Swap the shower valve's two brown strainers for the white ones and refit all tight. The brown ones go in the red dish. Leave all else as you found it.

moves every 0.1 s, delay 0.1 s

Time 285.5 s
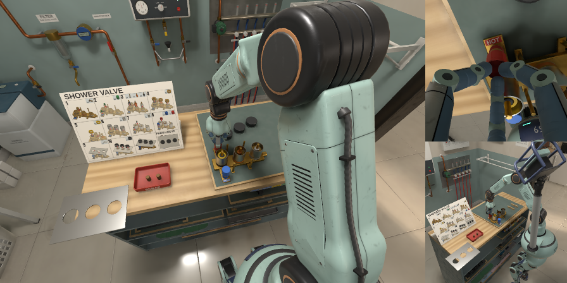C552 R507647362500600500579500438010t500486647i511506646m491507646e532529300 E483552

R499508500500523500500
Rt500503499
Rm495497502
Rt500503499
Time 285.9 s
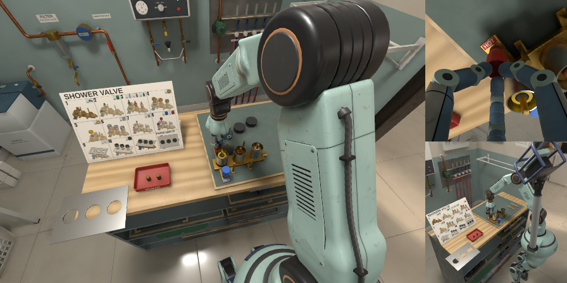C552 R507647362500600500557500418010t500486647i511506646m491507646e532529300 E483552

R500504499t500503499m495496502
R500497500t500504499
R500493500499488500500m494497502
R500494500500466500500t500501499i500501500m499500500
R500498499500450500500t500498500i498498499m502502499
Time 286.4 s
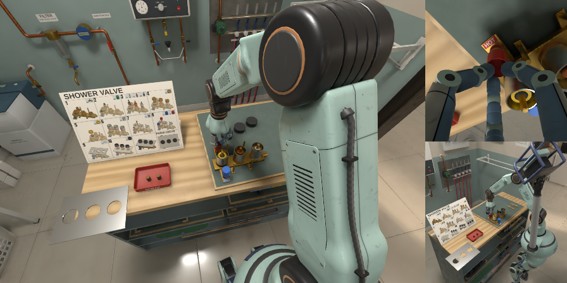C552 R508645361500600500563499422011t500489646i513509648m486503648e533529299 E483552

R500500500500446500500i498497499m503503499
R500501500499444501500
R500500500499444501500m501501499
R500500500500443501500
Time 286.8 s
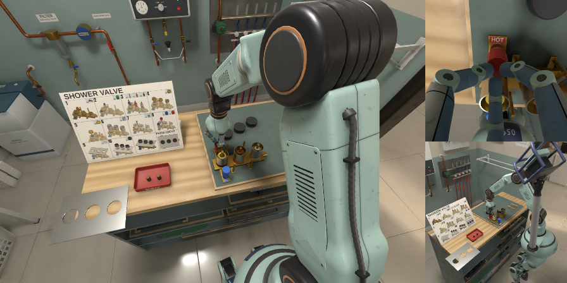C552 R508645361500600500599500488010t500488646i511507647m488506647e533528299 E483552

R500500500500444500500
R500501500500445500500
R500501500500445501500
R500500500499445501500
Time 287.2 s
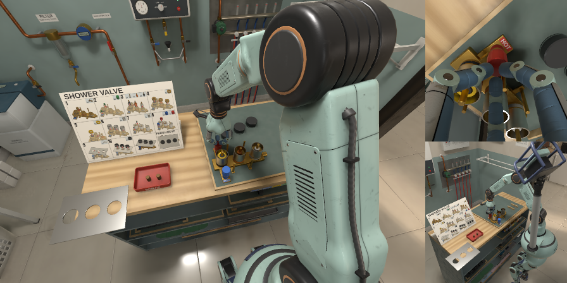C552 R507645361500600500575500566009t500488646i511506647m489506646e533528299 E483552

R500500500499445500500
R500500500500445500500
R500500500500445501500
R500500500500445501500
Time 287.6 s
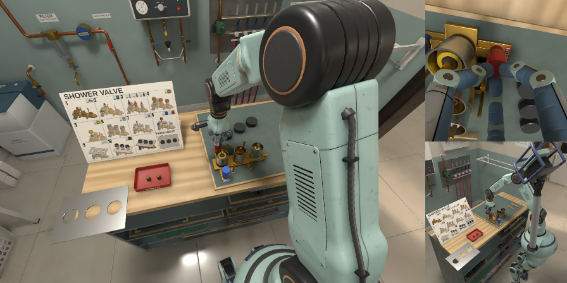C552 R507645361500600499502501600009t500488646i511506647m489506646e533528299 E483552

R500501500500443500500
R500500500500444500500
R500500500499444500500
R500500500499445500500
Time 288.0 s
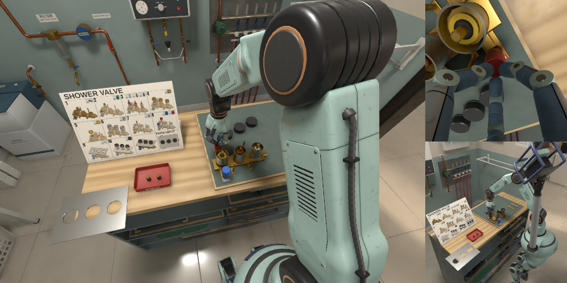C552 R507645361500600500427500568009t500487646i511506647m489506646e533528299 E483552

R500501500500444501500
R500500500500443501500
R500500500500444500500
R500500500500444500500
